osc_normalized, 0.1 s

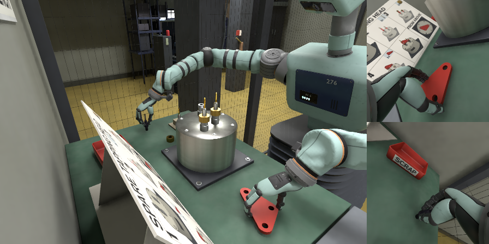R 647 -396 39, 0 0 -100, 99 -17 0, 8, tips 13 29 105, 18 49 106, 3 51 105. L 527 160 16, -1 -3 -100, -94 34 0, 64, tips 13 -3 105, 18 -79 105, 4 -79 106. Base. Camera 848 386 429, -39 -81 -44, -89 45 -3

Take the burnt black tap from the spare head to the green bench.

[0.000, 0.000, 0.000, 0.000, 0.000, 0.000, 0.67, -0.001, -0.009, 0.006, 0.000, 0.011, 0.000, 0.000, 0.000, 0.000, 0.000, 0.000, 0.000, 0.000, 0.000, 0.000, -0.20, 0.000, 0.000, 0.000, 0.000, 0.000, 0.000, 0.000, 0.000, 0.000, 0.000, 0.000, 0.000]
